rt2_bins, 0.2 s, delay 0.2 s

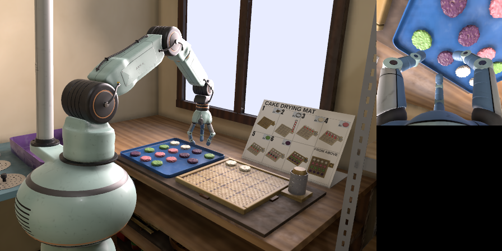R 597 136 883, -1 0 -100, -18 98 0, 60, tips 0 -38 147, 33 19 147, -32 19 147. Base. Camera -440 -858 1349, 67 70 -26, 73 -69 2

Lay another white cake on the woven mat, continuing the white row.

0 129 158 120 128 128 128 148 128 128 128 128 128 128 128 128 128 128 128 128
